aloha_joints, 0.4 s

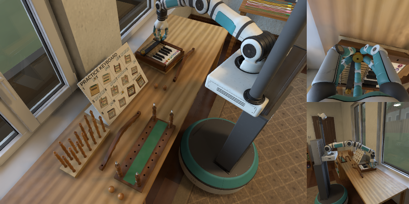R joints 10 73 46 0 61 -157, 775 -124 95, 0 0 -100, -84 55 0, 31, tips 0 -23 147, 22 -7 147, 14 19 147, -14 20 147, -23 -7 147. Torso joints 672. Base. Camera -159 909 1017, 44 -45 -77, -71 -70 0
[0.173, 1.266, 0.805, 0.001, 1.063, -2.735, 0.20, 0.000, -0.023, 0.147, 0.022, -0.007, 0.147, 0.014, 0.019, 0.147, -0.014, 0.020, 0.147, -0.023, -0.007, 0.147, 0.672, 0.000, 0.000, 0.000]

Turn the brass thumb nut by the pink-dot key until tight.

[0.172, 1.268, 0.801, 0.001, 1.067, -2.891, 0.06, 0.000, -0.014, 0.144, 0.010, -0.004, 0.142, 0.006, 0.008, 0.142, -0.006, 0.008, 0.142, -0.009, -0.003, 0.142, 0.672, 0.000, 0.000, 0.000]
